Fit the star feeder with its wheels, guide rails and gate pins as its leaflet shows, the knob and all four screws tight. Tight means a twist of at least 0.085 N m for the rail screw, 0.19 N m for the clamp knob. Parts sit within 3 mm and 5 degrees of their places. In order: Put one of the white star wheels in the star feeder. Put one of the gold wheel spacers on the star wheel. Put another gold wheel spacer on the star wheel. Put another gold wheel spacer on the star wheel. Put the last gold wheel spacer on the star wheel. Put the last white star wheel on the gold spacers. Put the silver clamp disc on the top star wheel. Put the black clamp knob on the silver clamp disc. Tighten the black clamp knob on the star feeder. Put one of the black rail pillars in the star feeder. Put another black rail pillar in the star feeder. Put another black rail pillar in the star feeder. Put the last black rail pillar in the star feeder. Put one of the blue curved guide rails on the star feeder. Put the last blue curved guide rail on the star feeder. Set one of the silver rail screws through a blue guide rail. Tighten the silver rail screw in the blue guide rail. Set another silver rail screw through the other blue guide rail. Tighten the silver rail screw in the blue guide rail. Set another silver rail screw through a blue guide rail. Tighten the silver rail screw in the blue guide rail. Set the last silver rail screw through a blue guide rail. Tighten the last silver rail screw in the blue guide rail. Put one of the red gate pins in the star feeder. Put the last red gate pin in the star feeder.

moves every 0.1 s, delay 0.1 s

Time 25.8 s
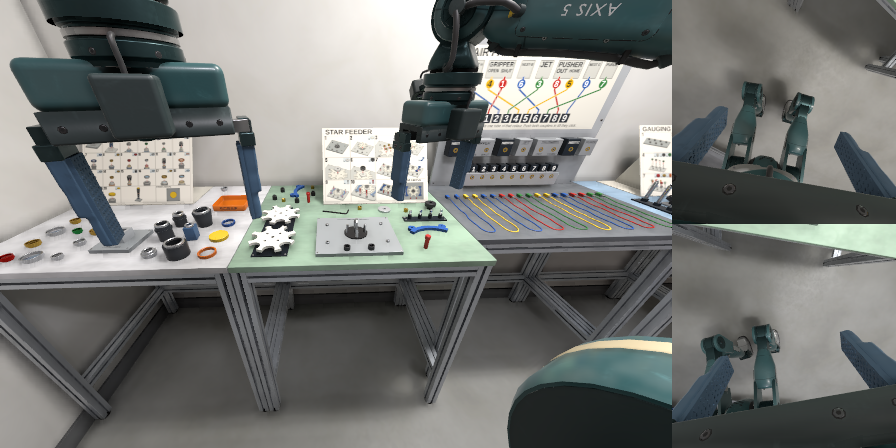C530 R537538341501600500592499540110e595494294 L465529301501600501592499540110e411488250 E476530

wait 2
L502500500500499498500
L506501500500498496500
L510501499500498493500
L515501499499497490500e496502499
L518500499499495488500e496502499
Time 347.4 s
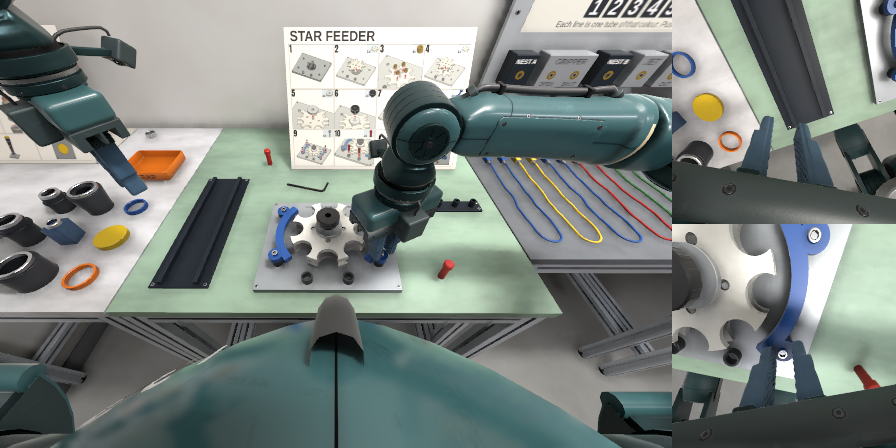C549 R520584307500600500585500553018e594532304 L427555317500600499582500443022e373523269 E500549

R500500500501443500500e500501500
R500500500501443499500
R500500500501443499500
R500500500501443500500
R500500500501443500500
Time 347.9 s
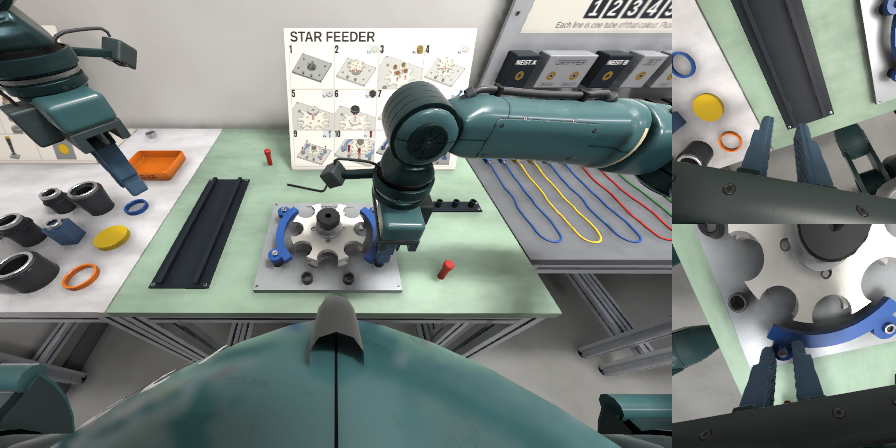C549 R520584307500600500492500600018e594534304 L427556317500600500582500443022e374523269 E500549

R500500500501443500500e499500500
R500500500501443500500
R500500500502443500500
R500500500502444500500
R500500500501443499500
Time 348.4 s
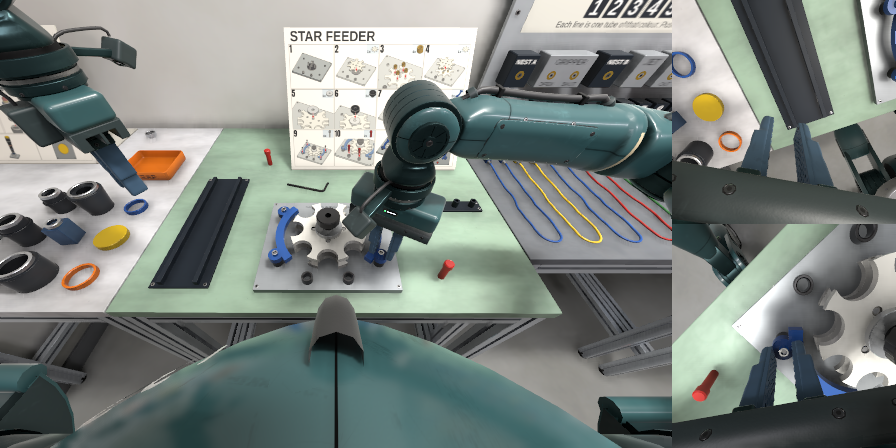C549 R520584307500600500408500538018e594536304 L427556317500600499582499443022e373523269 E500549

R500500500501443499500e498501501
R499500500501443500500 Le500502501
R500500500501443500500
R500500500501447500482e500502500
R500499500501468500500
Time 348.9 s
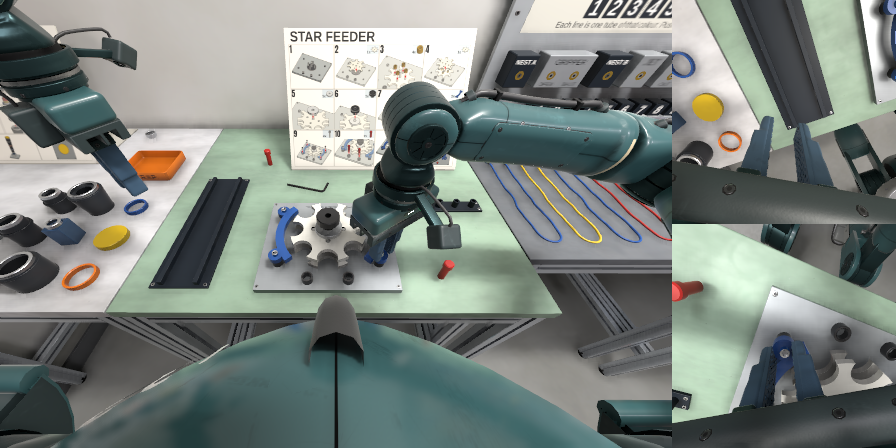C549 R520584307500600500423500436018e594538304 L427556317500600499582499443022e373523269 E500549

R500500500500489500500
hold
hold
hold
R501501501500525500500
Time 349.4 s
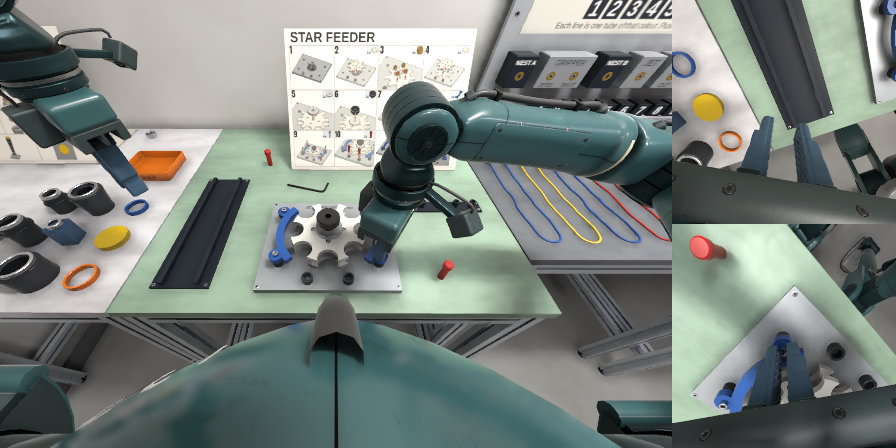C549 R520584307500600500445499416008e594538304 L427556317500600500582499443022e373523269 E500549

R501501501499549500500
R501501501499557500500e502494499
R501501501499558500500
R501501500499558500500
R501501500499559500500
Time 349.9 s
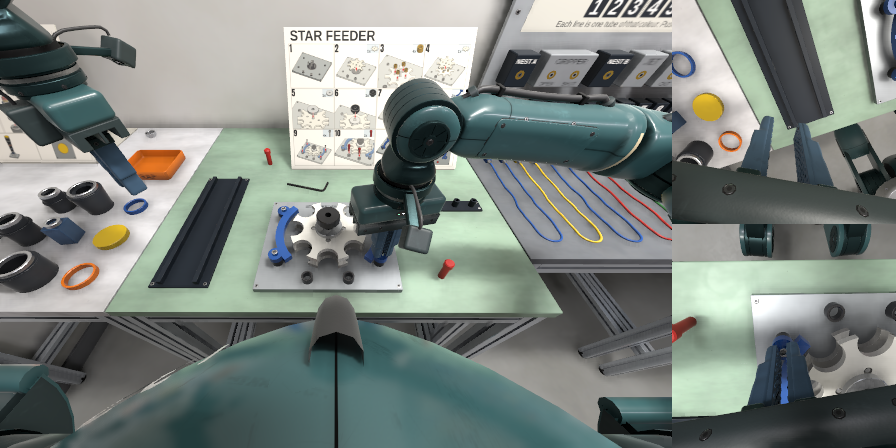C549 R520583307499600500400499491008e594536304 L427555317500600499582500443022e374523269 E500549

R501501500499558500500
R501501500499557500500
R500501500498557500500e500495500
R500501501498556500500
R500501501499556500500
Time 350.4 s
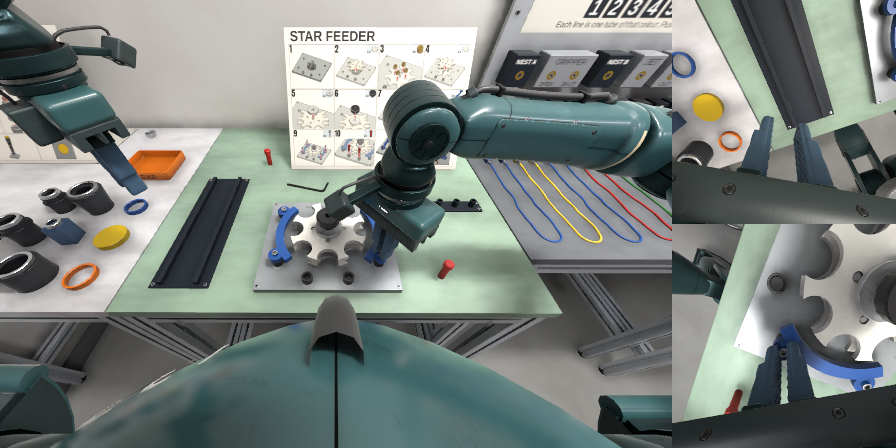C549 R520584307500600500446500584008e594535304 L427556317500600500582500443022e374523269 E500549

R500501501499558500500
R500501501499557501500
R500501501499557501500e500496499
R500501501499558500500
R500501501499557500500
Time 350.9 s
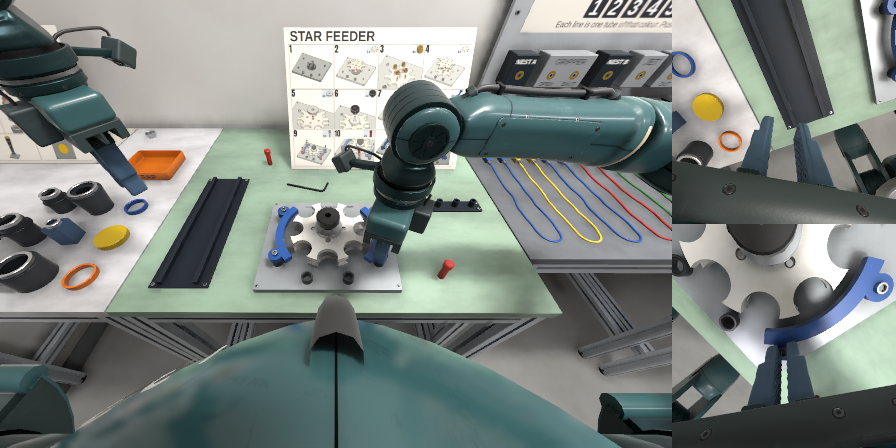C549 R520584307500600500550500586008e594533304 L427555317500600499582500443022e373523269 E500549

R500501501499556500500e502493499
R500501501499556500500
R500501501499557500500
R501501501500557501500
R501501501500556501500
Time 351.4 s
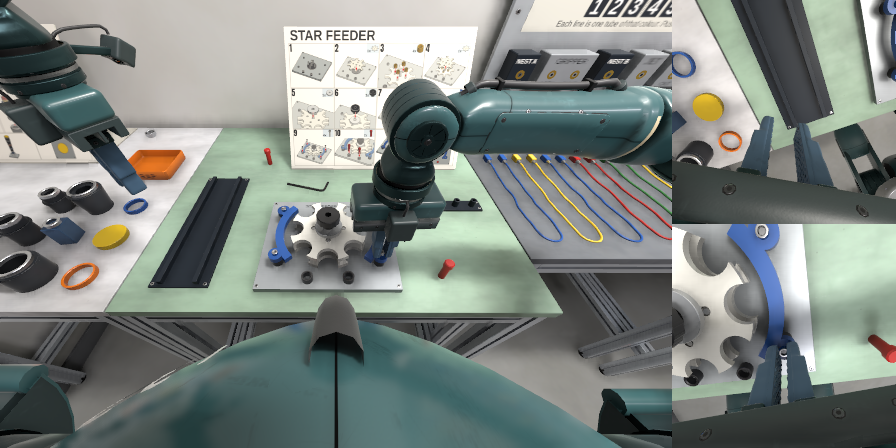C549 R520583307500600500600500496008e594530304 L427555317500600499582500443022e374523269 E500549

R501501501499557500500
R501501501499557500500
R501501501499553500510e500493499
R501501501499533500500
R501501501500512500500
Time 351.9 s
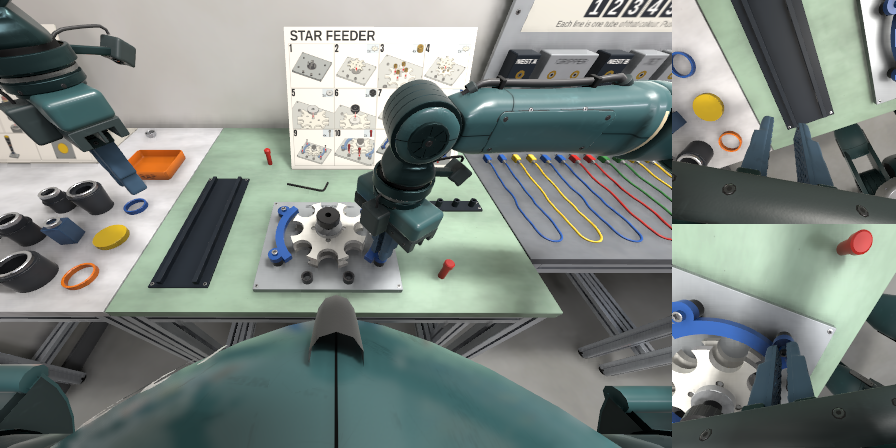C549 R520584307500600500549500413012e595528303 L427555317500600500582500443022e374523269 E500549

hold
R500499500500496500500
R500499500500478500500
R500500500501459499500
R500500500501450499500
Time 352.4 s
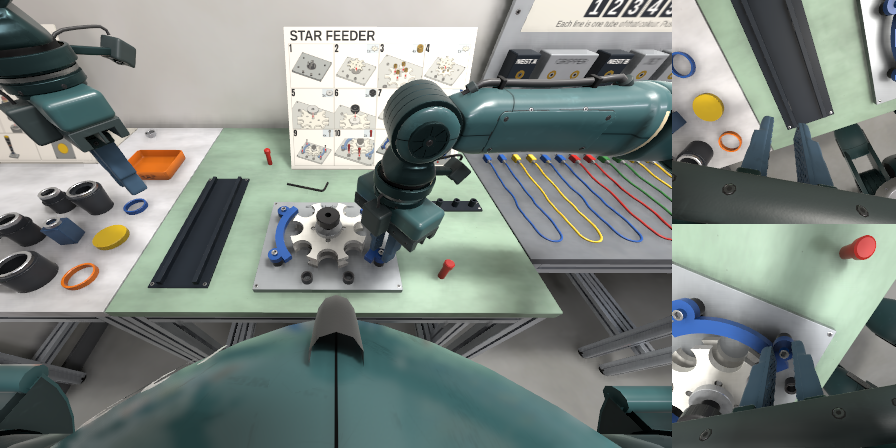C549 R520584307500600500565500424018e595528303 L427555317500600499582500443022e374523269 E500549

R500500500501449500500
R500500500501449500500e501502500
R500500500501449500500
R499500500501449500500
R500500500501449499500
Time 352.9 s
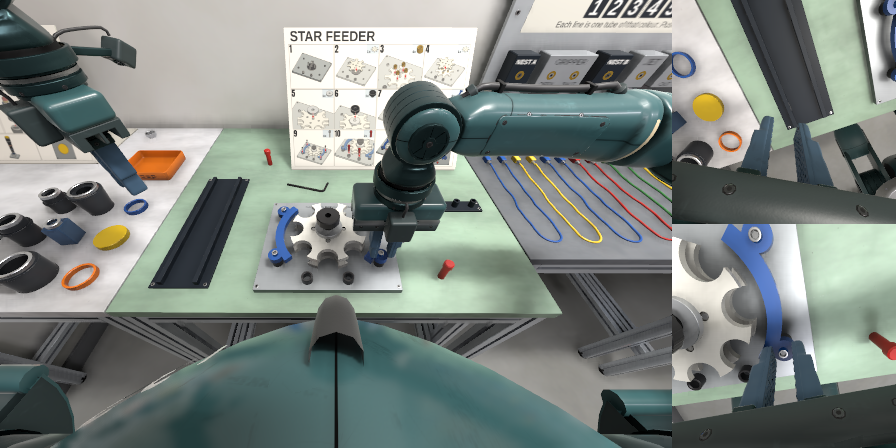C549 R520584307500600500599500511018e595531304 L427555317500600500582499443022e374523269 E500549

R500500500501449499500
R500500500501449500500e499501500
R500500500501449500500
R500499500501449500500
R500500500501449500500
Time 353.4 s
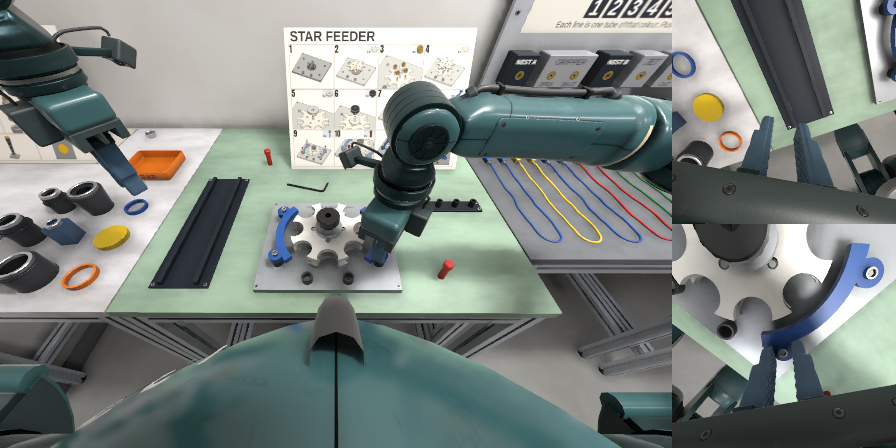C549 R520584307500600500546500589018e595533304 L427556317500600500582500443022e373523269 E500549

R500500500501449499500
R500500500501449499500e498500501
R500500500501452500482
R500500500501471500500
hold
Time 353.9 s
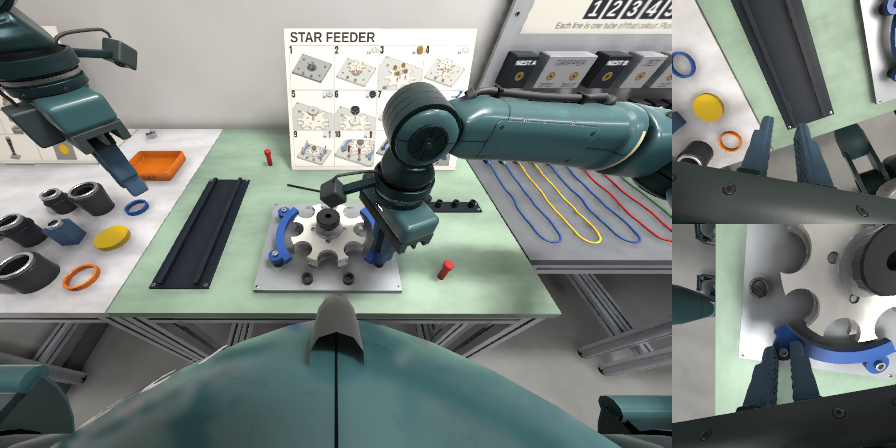C549 R520584307500600500458500591009e594535304 L427556317500600500582499443022e373523269 E500549

R500500500500498500500
hold
hold
R500500500500517500500
R500500500500533500500
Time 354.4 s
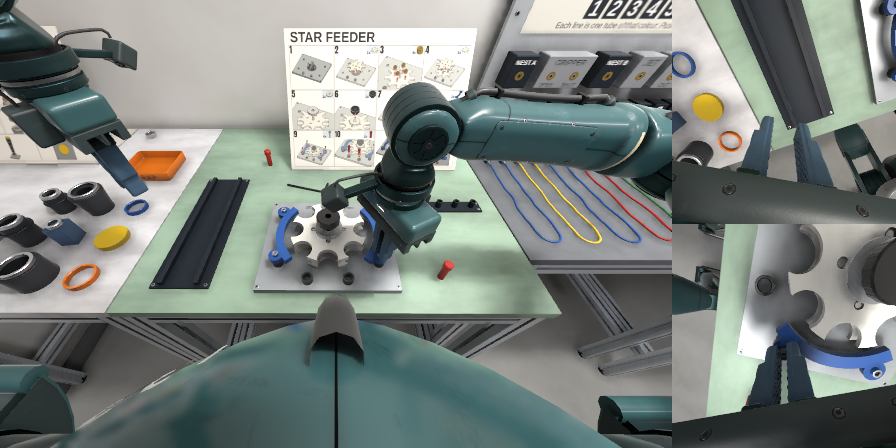C549 R520584307500600500457500590008e594535304 L427556317500600499582499443022e373523269 E500549

R500500501499536500500
R500500501499533501500
R500500501500531501500e500496499
R500500501500531500500
R500500501499531500500
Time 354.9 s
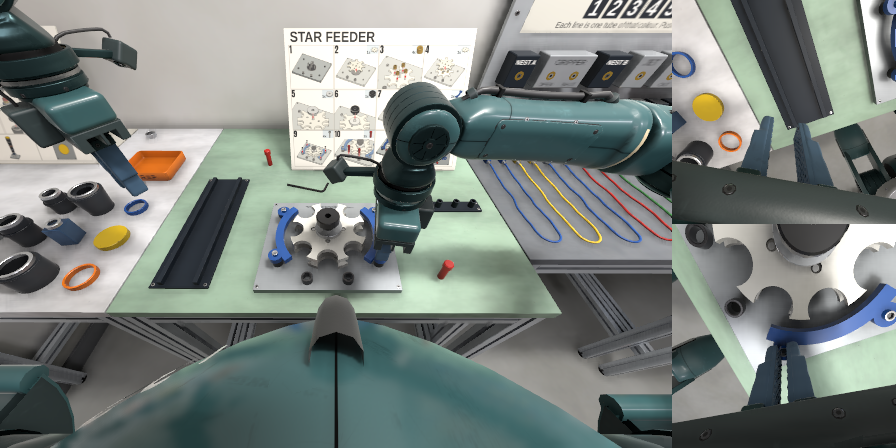C549 R520584307500600500521500598008e594534304 L427556317500600499582500443022e373523269 E500549

R500500501499531500500
R500500501500531500500
R500500501500529500500
R500500501500522500500
R500500500500492500500
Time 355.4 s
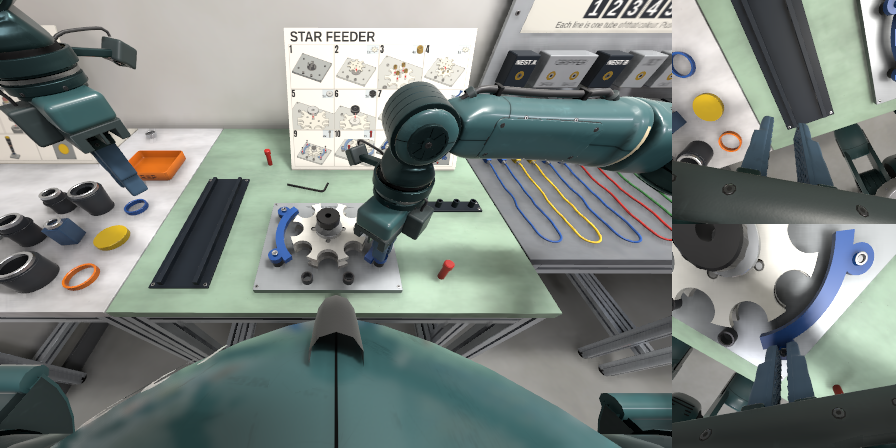C549 R520584307500600500569500572008e594533304 L427556317500600500582500443022e374523269 E500549

hold
hold
hold
hold
R501500501500504500500
R501500501500508500500
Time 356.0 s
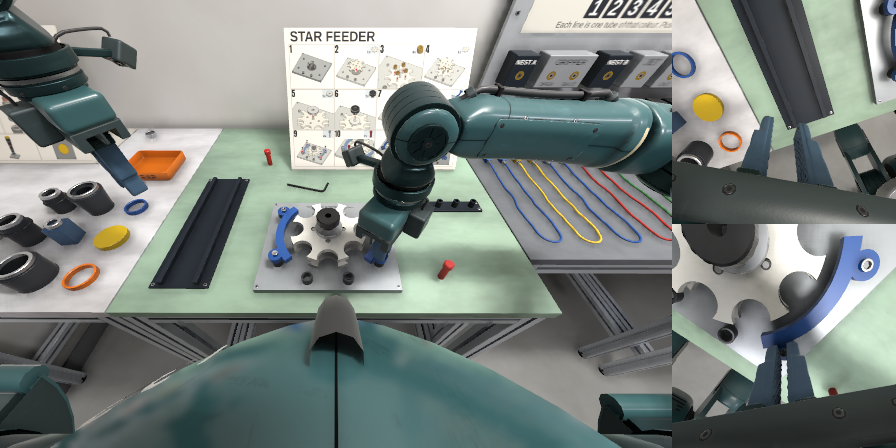C549 R520584307500600500561500579008e594533304 L427556317500600499582500443022e373523269 E500549

R501500501500510500500
R500500501500510500500
hold
hold
R501500502501501500511
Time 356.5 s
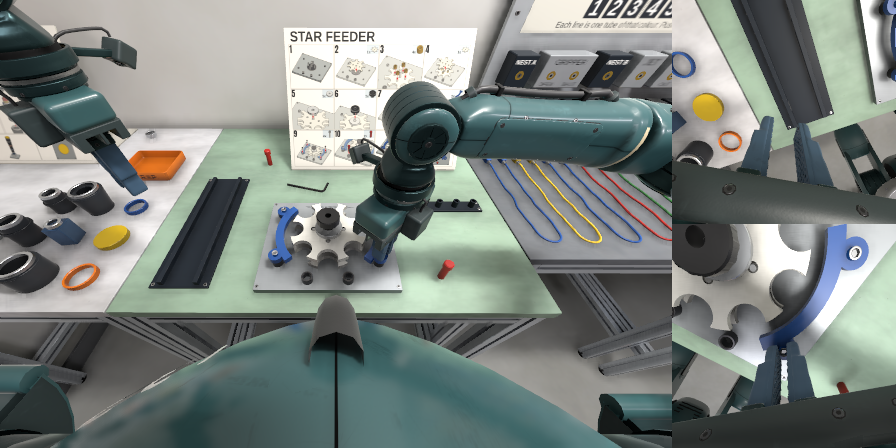C549 R520584307500600499571501570008e594533304 L427556317500600500582500443022e373523269 E500549

hold
R500500500
hold
R500498500
R500490500
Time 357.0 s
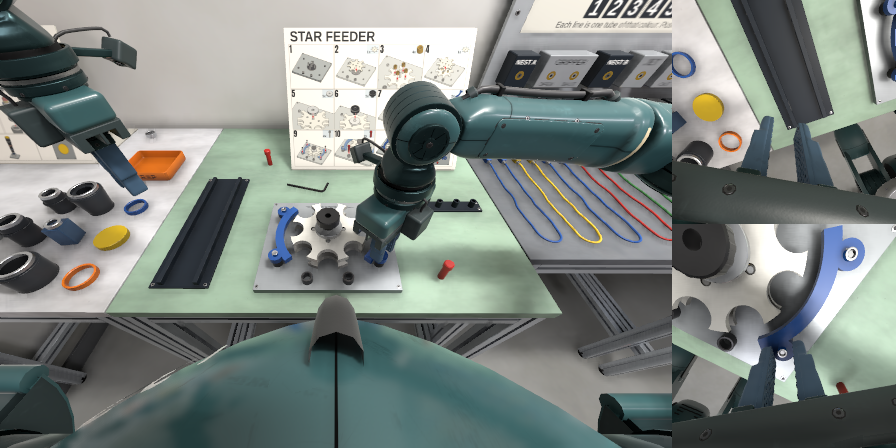C549 R520584307500600500572500570019e595533304 L427556317500600499582499443022e373523269 E500549

R502482499500500500513
R514480497500499499500
R528481495500498499500
R542485493500497500500
R549491491500496500500e543499464
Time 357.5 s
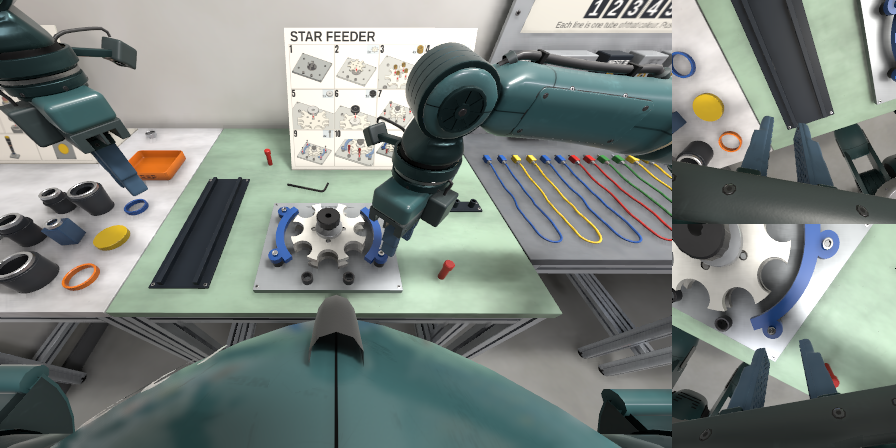C549 R526575306500600500571499571032e600530300 L427556317500600499582499443022e374523269 E500549

R544498492500496500500e538502464
R535505494500497499500e528505470
R520511496500498499500
R507513499
R501509500
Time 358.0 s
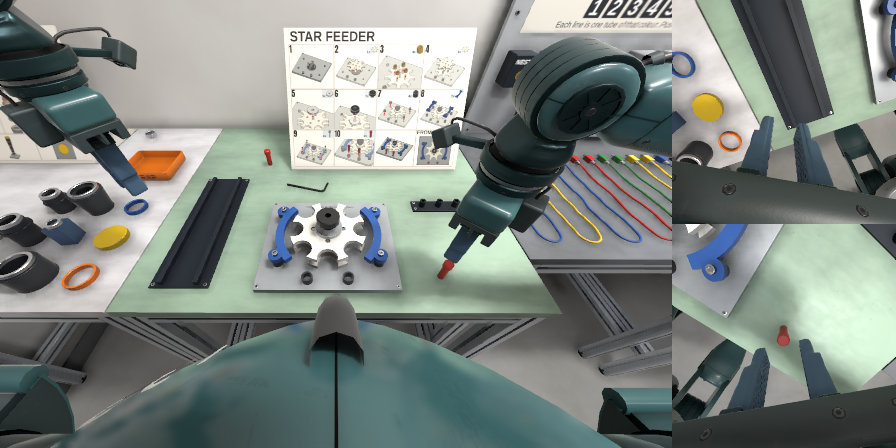C549 R547575302500600500566500575032e618532284 L427556317500600499582499443022e373523269 E500549

hold
hold
hold
R499509499
R499518498
